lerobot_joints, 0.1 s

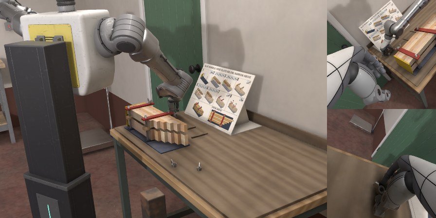R joints 49 10 -60 53 41 -39 14, 734 29 16, -1 0 -100, 77 64 0, 16, tips 16 28 123, 18 74 123, 7 47 80, -11 44 71. L joints 86 95 -102 127 104 -28 -10, 521 340 314, -7 -7 -99, -66 75 0, 40, tips 14 -23 135, 24 -79 136, 6 -79 135, -11 -79 132. Torso joints 889. Base. Camera -938 -1058 716, 78 54 -31, 54 -84 -8
{"right_j1.pos": 49.2, "right_j2.pos": 9.8, "right_j3.pos": -60.4, "right_j4.pos": 53.2, "right_j5.pos": 41.1, "right_j6.pos": -38.8, "right_j7.pos": 13.7, "right_grip.pos": 16, "right_thumb_x.pos": 15.9, "right_thumb_y.pos": 27.8, "right_thumb_z.pos": 122.5, "right_index_x.pos": 17.7, "right_index_y.pos": 73.7, "right_index_z.pos": 123.4, "right_middle_x.pos": 6.7, "right_middle_y.pos": 47.0, "right_middle_z.pos": 80.1, "right_ring_x.pos": -10.6, "right_ring_y.pos": 43.6, "right_ring_z.pos": 71.3, "left_j1.pos": 85.6, "left_j2.pos": 95.1, "left_j3.pos": -101.8, "left_j4.pos": 126.9, "left_j5.pos": 104.2, "left_j6.pos": -28.4, "left_j7.pos": -10.1, "left_grip.pos": 38, "left_thumb_x.pos": 13.9, "left_thumb_y.pos": -22.5, "left_thumb_z.pos": 134.6, "left_index_x.pos": 24.4, "left_index_y.pos": -78.7, "left_index_z.pos": 135.7, "left_middle_x.pos": 6.4, "left_middle_y.pos": -78.6, "left_middle_z.pos": 135.4, "left_ring_x.pos": -11.5, "left_ring_y.pos": -79.2, "left_ring_z.pos": 131.6, "t1.pos": 889.0, "forward.pos": 0.0, "left.pos": 0.0, "turn_left.pos": 0.0}

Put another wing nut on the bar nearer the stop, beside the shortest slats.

{"right_j1.pos": 49.3, "right_j2.pos": 9.8, "right_j3.pos": -60.4, "right_j4.pos": 52.9, "right_j5.pos": 41.2, "right_j6.pos": -38.7, "right_j7.pos": 13.6, "right_grip.pos": 13, "right_thumb_x.pos": 16.9, "right_thumb_y.pos": 31.8, "right_thumb_z.pos": 122.5, "right_index_x.pos": 17.7, "right_index_y.pos": 70.7, "right_index_z.pos": 123.4, "right_middle_x.pos": 6.7, "right_middle_y.pos": 46.8, "right_middle_z.pos": 80.7, "right_ring_x.pos": -10.6, "right_ring_y.pos": 43.6, "right_ring_z.pos": 71.0, "left_j1.pos": 85.6, "left_j2.pos": 95.1, "left_j3.pos": -101.8, "left_j4.pos": 126.9, "left_j5.pos": 104.3, "left_j6.pos": -28.4, "left_j7.pos": -10.1, "left_grip.pos": 39, "left_thumb_x.pos": 13.6, "left_thumb_y.pos": -22.5, "left_thumb_z.pos": 134.3, "left_index_x.pos": 24.4, "left_index_y.pos": -78.6, "left_index_z.pos": 136.1, "left_middle_x.pos": 6.3, "left_middle_y.pos": -78.1, "left_middle_z.pos": 135.4, "left_ring_x.pos": -11.5, "left_ring_y.pos": -79.2, "left_ring_z.pos": 131.6, "t1.pos": 889.0, "forward.pos": 0.0, "left.pos": 0.0, "turn_left.pos": 0.0}
